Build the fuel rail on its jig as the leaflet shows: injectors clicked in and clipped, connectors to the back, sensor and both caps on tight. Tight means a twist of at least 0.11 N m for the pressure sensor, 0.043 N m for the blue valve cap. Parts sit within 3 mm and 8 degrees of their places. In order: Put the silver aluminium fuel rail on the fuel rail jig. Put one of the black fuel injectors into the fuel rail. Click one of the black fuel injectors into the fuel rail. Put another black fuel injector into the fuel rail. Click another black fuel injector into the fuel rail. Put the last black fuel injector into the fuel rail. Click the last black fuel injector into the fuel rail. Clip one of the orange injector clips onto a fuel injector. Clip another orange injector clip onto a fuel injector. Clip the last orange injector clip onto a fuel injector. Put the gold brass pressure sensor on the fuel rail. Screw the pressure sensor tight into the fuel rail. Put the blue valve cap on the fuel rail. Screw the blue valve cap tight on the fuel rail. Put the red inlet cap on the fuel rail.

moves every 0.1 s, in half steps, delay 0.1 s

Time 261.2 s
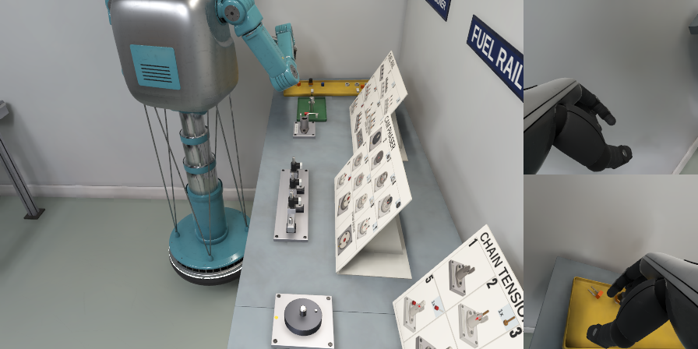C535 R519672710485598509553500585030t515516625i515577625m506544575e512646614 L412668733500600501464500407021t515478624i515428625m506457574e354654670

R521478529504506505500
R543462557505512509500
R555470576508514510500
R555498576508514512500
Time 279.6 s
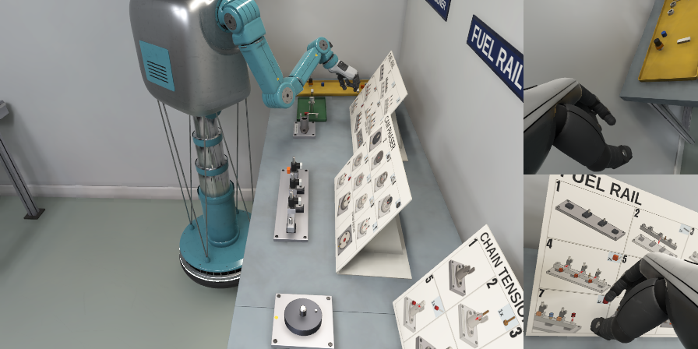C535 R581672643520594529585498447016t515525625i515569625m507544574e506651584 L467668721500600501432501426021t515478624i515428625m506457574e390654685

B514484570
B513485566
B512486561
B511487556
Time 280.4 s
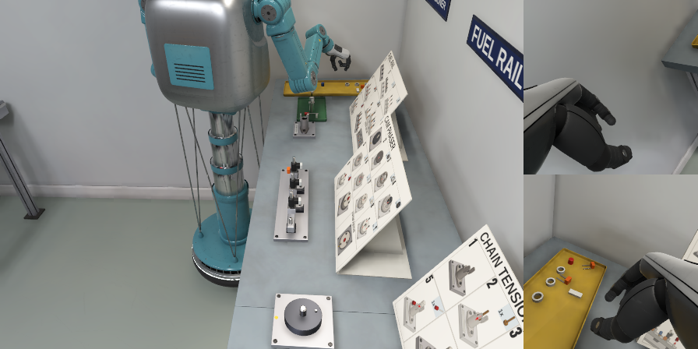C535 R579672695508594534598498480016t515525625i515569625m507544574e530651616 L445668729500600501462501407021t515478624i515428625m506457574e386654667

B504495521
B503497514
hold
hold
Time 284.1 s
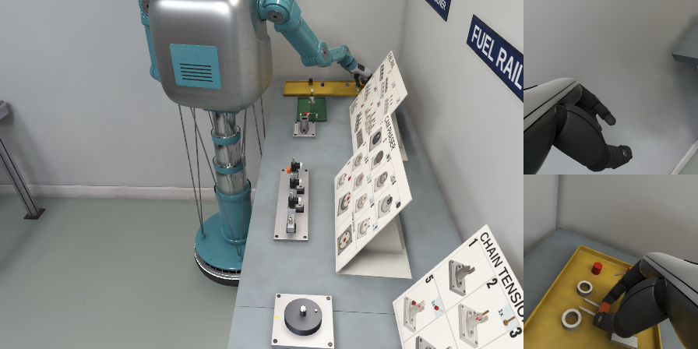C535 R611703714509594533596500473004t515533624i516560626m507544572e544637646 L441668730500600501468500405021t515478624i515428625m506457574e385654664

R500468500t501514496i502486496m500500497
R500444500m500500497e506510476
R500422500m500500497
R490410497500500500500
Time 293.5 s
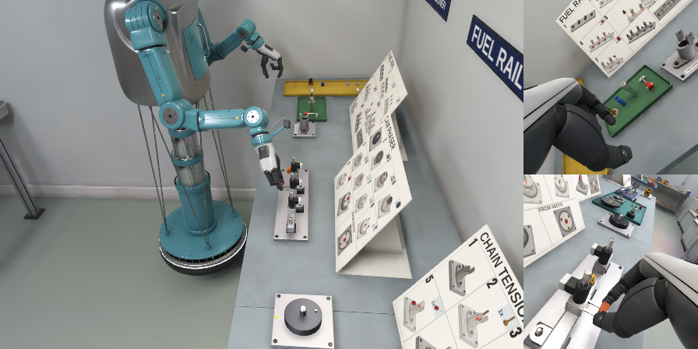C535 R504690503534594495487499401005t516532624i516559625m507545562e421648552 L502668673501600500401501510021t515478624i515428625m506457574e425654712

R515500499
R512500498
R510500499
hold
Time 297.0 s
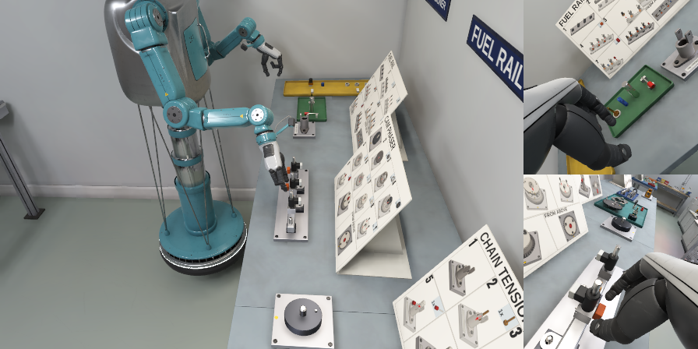C535 R505685503534594495487499401020t515522625i515572626m506543571e421647552 L502664677502600506402501518016t515474624i515431625m506457574e429652718

R487428517501484504500m500500502e484496478 L507490561520532495500t500501500i499500500
R498442530500476506500m500500502e490496482 L507512561519530493500t500496499i500504499m500500499
R507464549501468508500m500500502e490498491 L504530554517528494500t500499500i500501500m500500501
R508482563501464508500e486502496 L503542544513524493500t500498500i501502500m500499500
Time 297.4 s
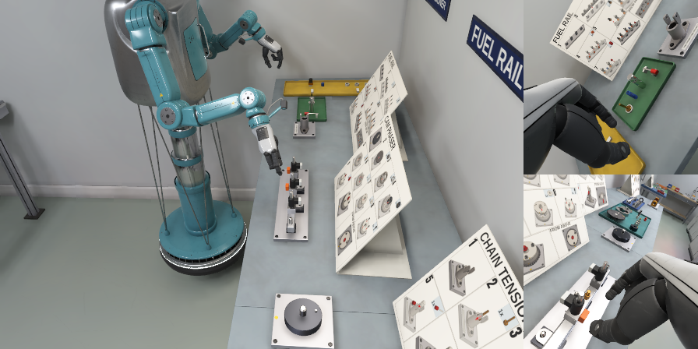C535 R503672508531595499501499400021t515522625i515572626m506543573e418647548 L504663690508598518408500540012t516472624i515433625m506457574e426648732

R505496573499462509500e481504500 L502542529509516495500t500495499i501506499m500500498
R499500575499460509500 L502534516506510498500t500500501i499500500m500499500
R495500576499460509500 L502520506502504499500t500499500i500501500m500500501
R493502577499460509500 L500510500t500495499i500504499m500500499
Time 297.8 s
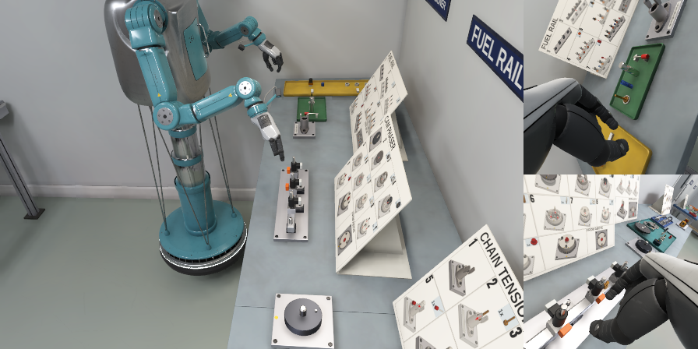C535 R503671521525597505525499403021t515522625i515572626m506543574e415647548 L505670696513597523413500549007t516469624i516437624m506456573e422646737

R493500575498460507500 Lt500502500i500499501m500500501
R491500575498460507500
R491500575496460508500 Li499497501
R491500575496460508500
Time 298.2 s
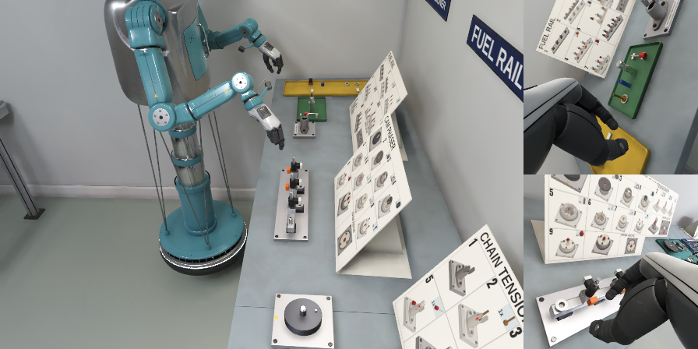C535 R501671540516598510555499416021t515522625i515572626m506543574e410648549 L505672696513597523413500550010t515471624i516435626m506456574e422646737

R491500575496460508500e493498492
R491500577496460506500e497498492
R491500577494460506500e501498496
R491500577494462506500
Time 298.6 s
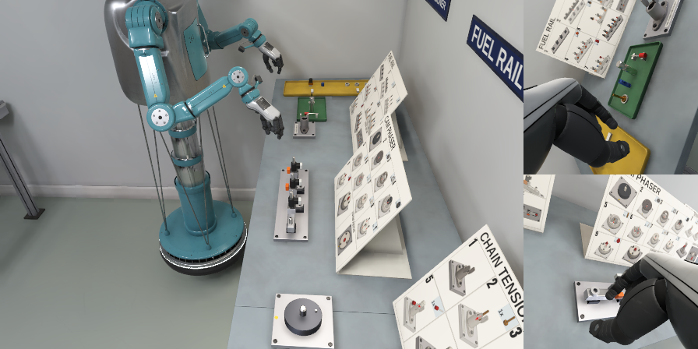C535 R499671556509599509576499435021t515522625i515572626m506543574e409648548 L505672696513597522413500550011t515472624i515435625m506456574e422646737

R491498577494462506500
R491498577495460504500
R491494575495460504500
R491492575493460505500
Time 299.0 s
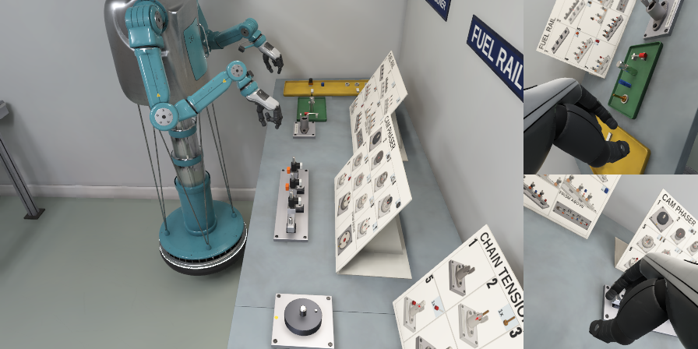C535 R497670572503600506591500459021t515522625i515572626m506543574e411648549 L505672696513597522413500550011t515472624i515435625m506456574e422646737

R492490573492462503500
R492488567494466502500
R493490551496474501500
R497494533498484501500
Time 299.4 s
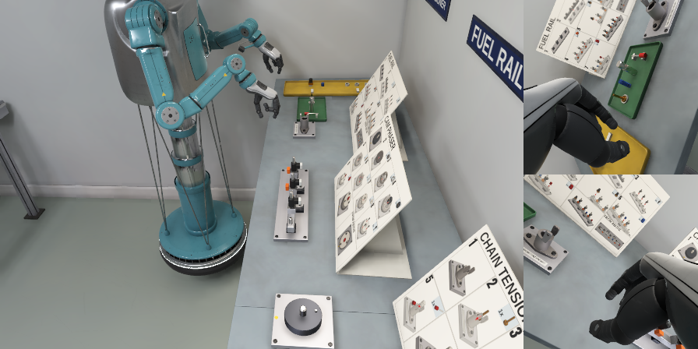C535 R495668586500600501599500484021t515522625i515572626m506543574e415648551 L505672696513597522413500550011t515472624i515435625m506456574e422646737

R499498515498492501500
R499500504500496500500
hold
hold
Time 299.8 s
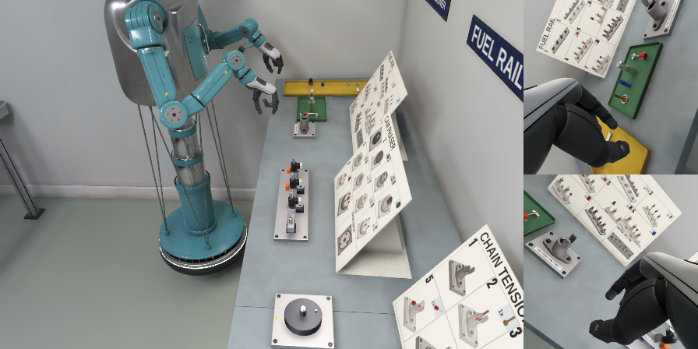C535 R494668589500600500599500490021t515522625i515572626m506543574e416648551 L505672696513597522413500550011t515472624i515435625m506456574e422646737

R500500500
hold
hold
L501500502
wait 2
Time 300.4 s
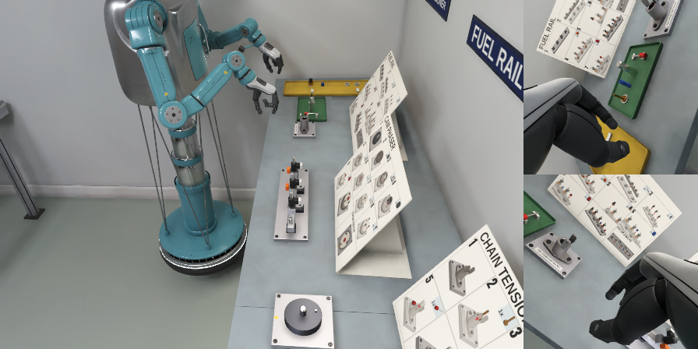C535 R494668589500600500599500490021t515522625i515572626m506543574e416648551 L505672696513597522413500550011t515472624i515435625m506456574e422646737

hold
B502501497
B509505487
B519510472
B529516457
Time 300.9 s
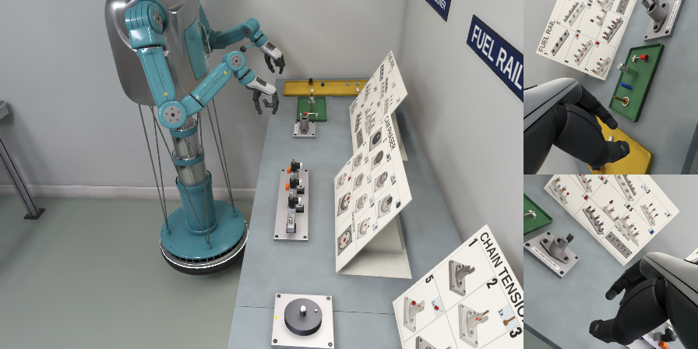C535 R495668586500600500599500486021t515522625i515572626m506543574e416648552 L510671693514597522415500553011t515472624i515435625m506456574e430646738

B536520446
B542522437
B547524431
B549525428
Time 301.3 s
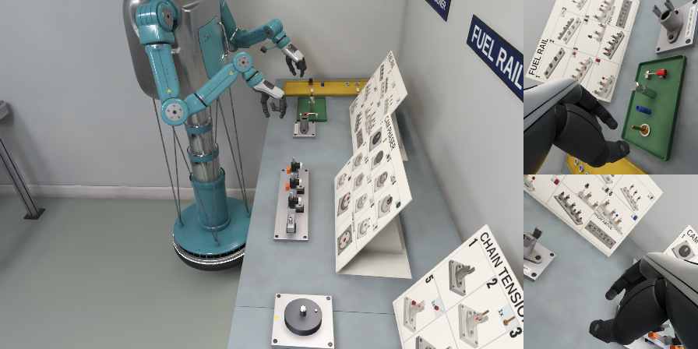C535 R503668577500600500595500468021t515522625i515572626m506543574e419648557 L537672679518597519427500568011t515472624i515435625m506456574e466646737

B548524429
B545522433
B540520440
B533518449
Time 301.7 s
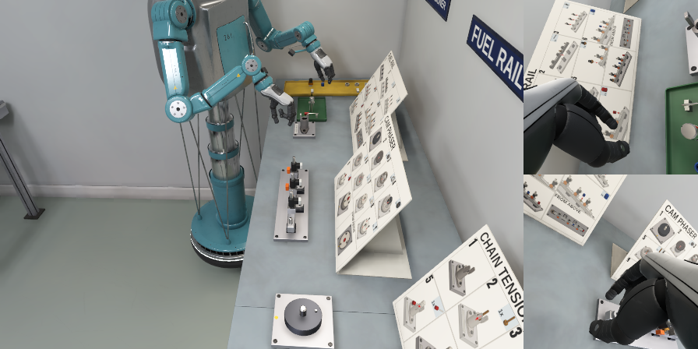C535 R509668565500600500587500451021t515522625i515572626m506543574e421648561 L561672659521597516440500580011t515472624i515435625m506456574e497646731

B525514462
B516509476
B506503490
hold
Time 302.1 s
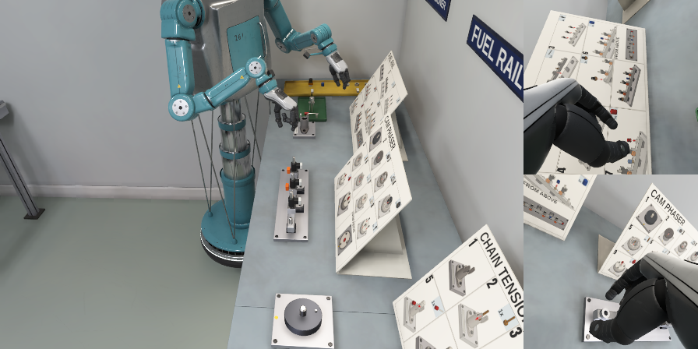C535 R511668558500600500582500442021t515522625i515572626m506543574e424648564 L573672646522597513449500586011t515472624i515435625m506456574e521646723

hold
hold
hold
hold
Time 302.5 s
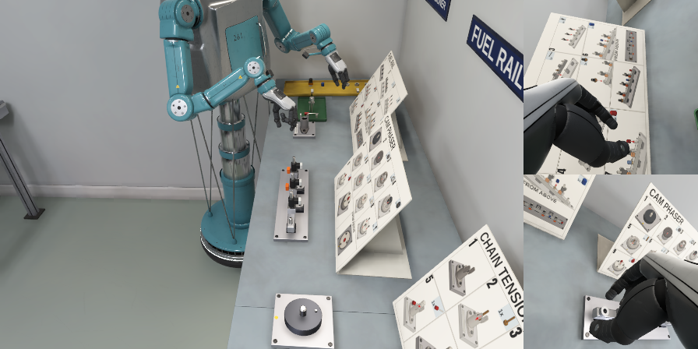C535 R510668559500600500582500442021t515522625i515572626m506543574e424648564 L572672647522597513449500586011t515472624i515435625m506456574e520646723

hold
hold
hold
L506456504
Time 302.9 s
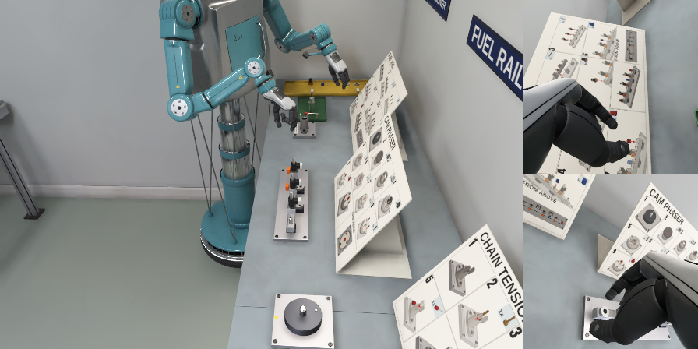C535 R510668558500600500582500442021t515522625i515572626m506543574e424648564 L572672646522597513449500586011t515472624i515435625m506456574e520646723

L512414511
L526406525
L541426538
L560446555
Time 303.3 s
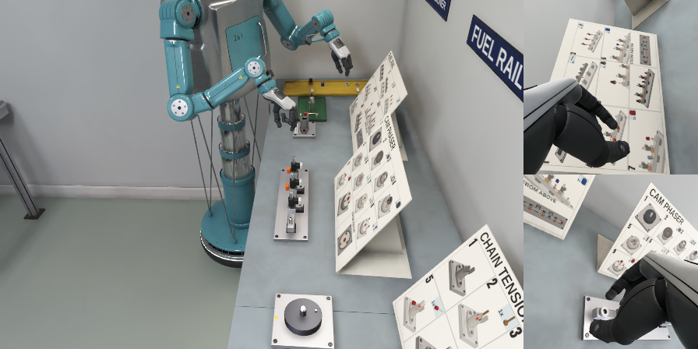C535 R510668558500600500582500442021t515522625i515572626m506543574e424648564 L577655651522597513449500586011t515472624i515435625m506456574e529641724

L573464568
L581478573
L582488575e510472535
L582496577e507476527
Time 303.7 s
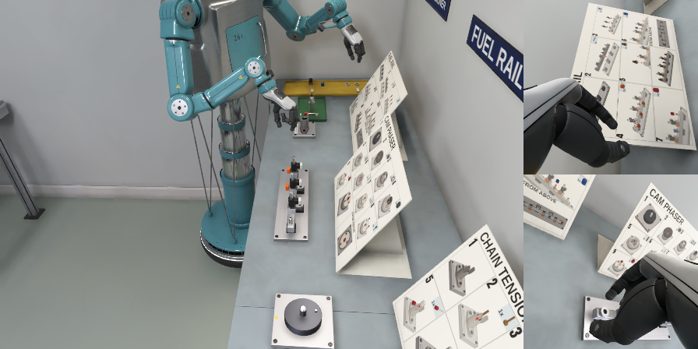C535 R510668558500600500582500442021t515522625i515572626m506543574e424649564 L593649666522597513449500586011t515472624i515435625m506456574e533634732

L584500576
L585500578
L584500576
L582504577
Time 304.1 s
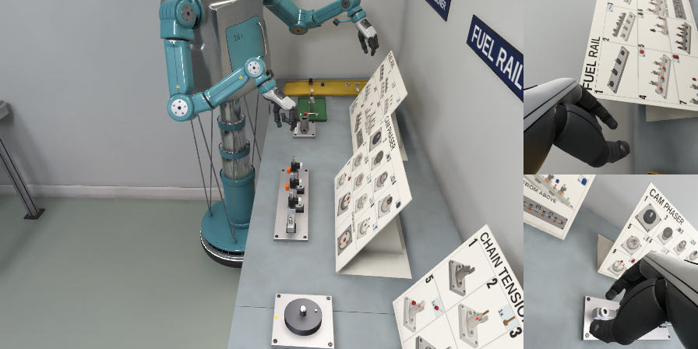C535 R510668558500600500582500442021t515522625i515572626m506543574e424649564 L611649682522597513449500586011t515472624i515435625m506456574e536628736

L582512575
L579522572
L572536566
L559554553
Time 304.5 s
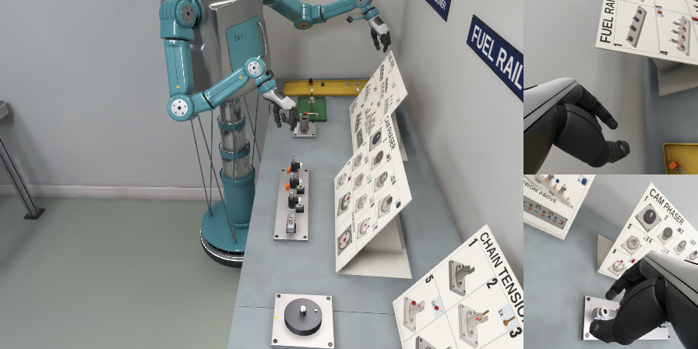C535 R510668558500600500582500442021t515522625i515572626m506543574e424649564 L625653696522597513449500586011t515472624i515435625m506456574e540624737

L544572540
L524590521
L510602509
L503604501
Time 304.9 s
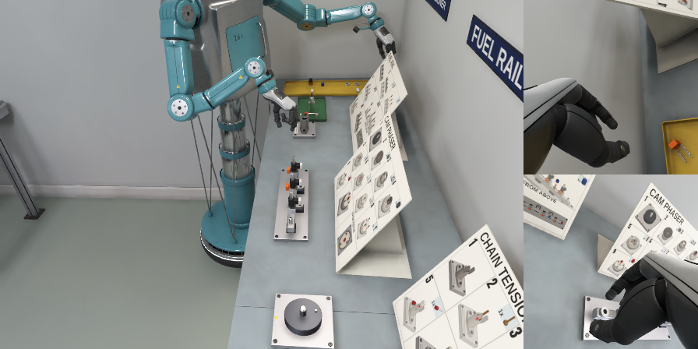C535 R510668558500600500582500442021t515522625i515572626m506543574e424649564 L633668703522597513449500586011t515472624i515435625m506456574e544625733

L499596498
L499572498
L499546498
L499522498
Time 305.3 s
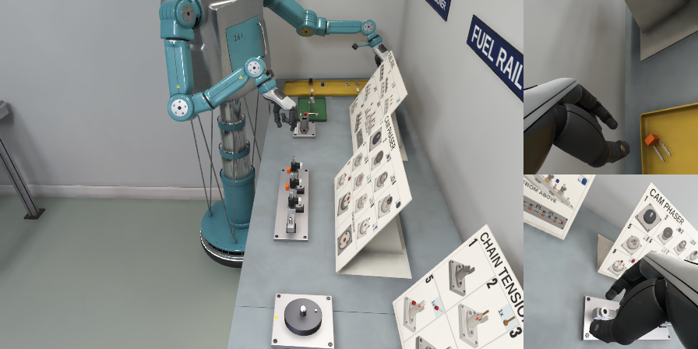C535 R510668558500600500582500442021t515522625i515572626m506543574e424649564 L633687703522597513449500586011t515472624i515435625m506456574e543630726

hold
hold
hold
L497514503
L496532506
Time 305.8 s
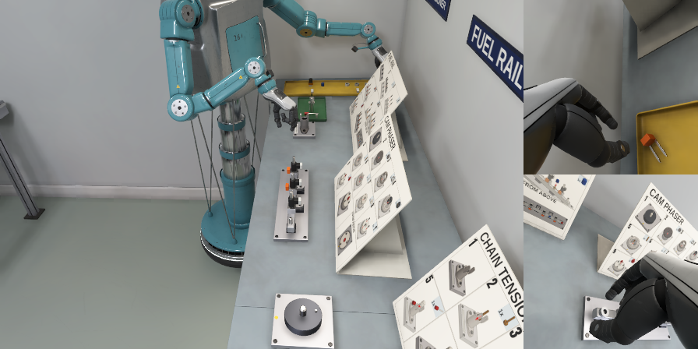C535 R510668558500600500582500442021t515522625i515572626m506543574e424648564 L633688703522597513449500586011t515472624i515435625m506456574e543630725

L498546505
L499550503
L499546503
L498542501
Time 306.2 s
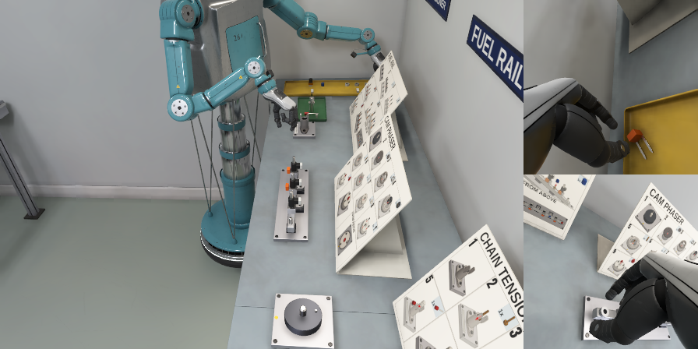C535 R510668558500600500582500442021t515522625i515572626m506543574e424649564 L633697704522597513449500586011t515472624i515435625m506456574e544631721

L501530502
L500520500
L500508500
hold
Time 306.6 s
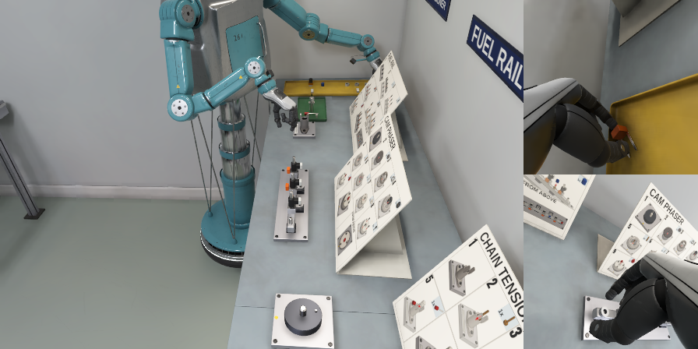C535 R510668558500600500582500442021t515522625i515572626m506543574e424649564 L632703704522597513449500586011t515472624i515435625m506456574e546631718

L500500500
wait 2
Lt500495500i501505500
hold
L502500499i501505500
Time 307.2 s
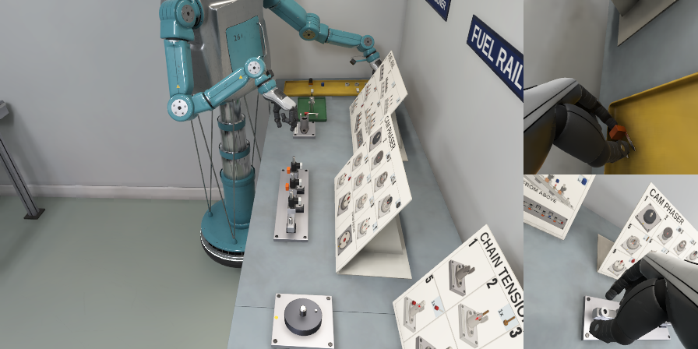C535 R510668558500600500582500442021t515522625i515572626m506543574e424649564 L632703704522597513449500586008t515470624i516437626m506456574e546631718

L503500497t500496500i500505500
Lt500496500i500505500
L501500497i500505500
L501500497t499500500i500504500
